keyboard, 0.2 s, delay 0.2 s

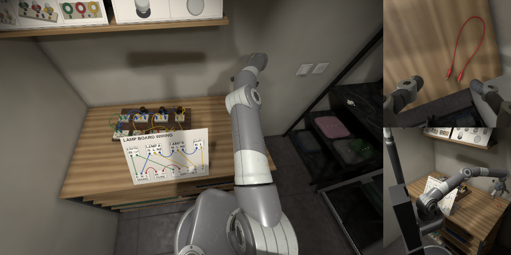R 329 731 764, -5 99 10, 26 -8 96, 81, tips 0 -54 176, 30 125 157, 0 51 178, -30 125 157. Base. Head 16 55. Camera 876, 0 82 57, 100 0 0

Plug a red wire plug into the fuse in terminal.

> d5 f28 w1 l1
